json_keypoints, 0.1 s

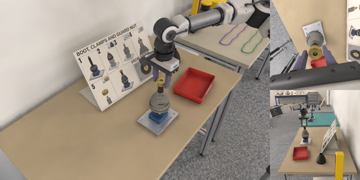R 772 -76 1069, 0 0 -100, 84 -55 0, 47. Base. Camera 722 601 1674, 16 -70 -69, -98 -21 -2
{"arm": {"points": [772.0, -75.9, 1189.0, 744.3, -57.8, 1068.9, 799.9, -94.3, 1069.0]}, "base": [0.0, 0.0, 0.000]}

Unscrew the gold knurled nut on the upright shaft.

{"arm": {"points": [772.2, -76.1, 1189.1, 761.1, -69.0, 1069.1, 783.3, -83.6, 1069.2]}, "base": [-0.1, -0.1, 0.000]}
